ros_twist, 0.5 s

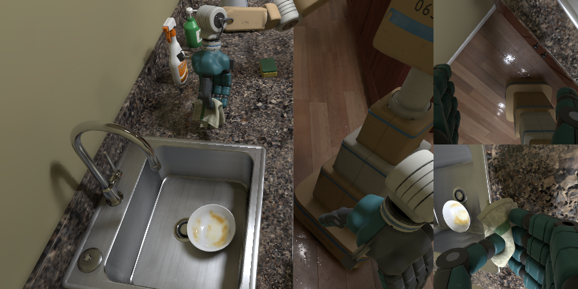R 604 -391 987, 27 21 -94, -73 -59 -34, 4, tips 0 -14 177, 43 16 182, 14 16 182, -14 16 182, -43 16 182. L 652 242 1037, 0 0 -100, 0 -100 0, 156, tips 0 97 180, 43 -93 183, 14 -93 183, -14 -93 183, -43 -93 183. Camera 974 258 1650, -32 -56 -77, -81 58 -8

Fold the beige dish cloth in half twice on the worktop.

right_twist: {linear: {x: 0.071, y: -0.008, z: 0.013}, angular: {x: 0.17, y: -0.22, z: -0.06}}
right_gripper: {position: 0.000}
right_thumb: {thumb_x: 0.000, thumb_y: 0.000, thumb_z: 0.000}
right_index: {index_x: 0.000, index_y: 0.000, index_z: 0.000}
right_middle: {middle_x: 0.000, middle_y: 0.000, middle_z: 0.000}
right_ring: {ring_x: 0.000, ring_y: 0.000, ring_z: 0.000}
right_little: {little_x: 0.000, little_y: 0.000, little_z: 0.000}
left_twist: {linear: {x: 0.000, y: 0.000, z: 0.000}, angular: {x: 0.00, y: 0.00, z: 0.00}}
left_gripper: {position: 0.156}
left_thumb: {thumb_x: 0.000, thumb_y: 0.000, thumb_z: 0.000}
left_index: {index_x: 0.000, index_y: 0.000, index_z: 0.000}
left_middle: {middle_x: 0.000, middle_y: 0.000, middle_z: 0.000}
left_ring: {ring_x: 0.000, ring_y: 0.000, ring_z: 0.000}
left_little: {little_x: 0.000, little_y: 0.000, little_z: 0.000}
